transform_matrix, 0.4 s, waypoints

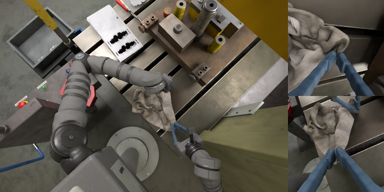R 371 15 144, 16 60 -79, 96 -27 -1, 2. L 518 183 50, 42 -15 -90, 91 3 42, 2. Camera 258 110 947, 13 14 -98, 74 -68 0
right matrix: 0.214 0.963 0.162 0.371 0.756 -0.269 0.597 0.015 0.619 -0.006 -0.786 0.144; gripper: 0.002
left matrix: 0.034 0.908 0.418 0.518 0.988 0.032 -0.150 0.183 -0.150 0.418 -0.896 0.050; gripper: 0.002

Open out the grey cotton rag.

right matrix: 0.214 0.963 0.162 0.371 0.756 -0.268 0.597 0.015 0.618 -0.006 -0.786 0.144; gripper: 0.004
left matrix: 0.015 0.966 0.257 0.494 0.990 0.021 -0.139 0.184 -0.139 0.257 -0.956 0.024; gripper: 0.004
